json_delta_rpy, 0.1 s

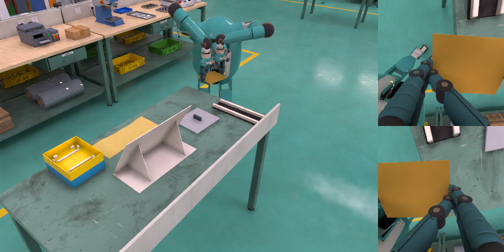R 423 -90 151, -1 1 -100, 67 -74 -2, 0, tips 0 23 143, 12 23 158, -12 23 157. L 341 2 147, 0 0 -100, 67 -74 0, 0, tips 0 -24 142, 12 -23 157, -12 -24 157. Base. Camera 2300 -146 1052, -82 -2 -57, -3 100 0

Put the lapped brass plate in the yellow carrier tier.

{"base": {"forward": -4.4, "left": -8.2, "turn_left": -0.2}}
